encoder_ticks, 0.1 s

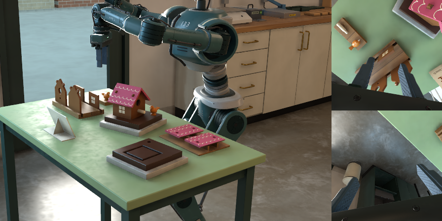R joints 89 72 -64 123 -99 101 -116, 423 -328 239, 38 -12 -92, 28 96 0, 110. L joints 102 18 -87 87 100 -97 35, 468 38 210, 0 0 -100, 55 83 0, 46. Torso joints 380. Base. Camera 880 2028 678, -31 -90 -31, -95 32 3
3058,2866,1315,3452,924,3201,727,110,3203,2258,1060,3034,3191,939,2452,46,380,0,0,2048

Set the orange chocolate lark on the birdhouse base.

3057,2870,1315,3453,906,3195,732,110,3170,2218,1051,3041,3163,967,2386,42,380,0,0,2048
